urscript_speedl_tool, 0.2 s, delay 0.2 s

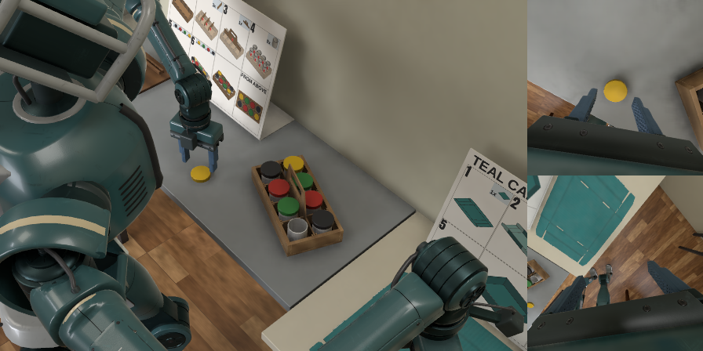R 201 781 399, 0 100 0, 8 0 -100, 110. L -141 1077 1061, 0 100 0, 90 0 -44, 62. Base. Camera 1124, 1 73 69, 100 -1 0

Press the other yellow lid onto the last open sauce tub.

speedl(in_tool([0.000, 0.000, 0.000, 0.00, 0.00, 0.00]), a=5) # right
rq_move(0) # right
speedl(in_tool([-0.003, 0.004, 0.026, 0.00, 0.00, -0.04]), a=5) # left
rq_move(111) # left
set_base([0.000, 0.000, 0.00])
